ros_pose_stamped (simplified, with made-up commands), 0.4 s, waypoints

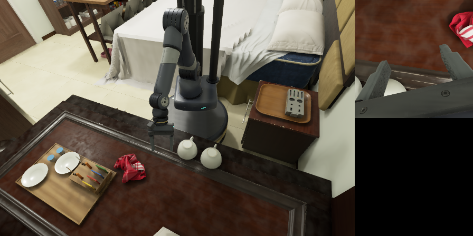R 562 -111 259, 55 1 -83, 2 -100 -1, 76. Base. Camera 1010 52 996, -65 -11 -75, -8 99 -8
pose: {position: {x: 0.5619, y: -0.1110, z: 0.2586}, orientation: {x: -0.957, y: -0.006, z: -0.290, w: 0.006}}
gripper: {position: 0.0760}
base: {forward: 0.0000, left: 0.0000, turn_left: 0.000}

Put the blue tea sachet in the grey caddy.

pose: {position: {x: 0.6099, y: -0.2580, z: 0.2558}, orientation: {x: -0.952, y: 0.085, z: -0.294, w: -0.026}}
base: {forward: -0.0001, left: -0.0001, turn_left: 0.000}
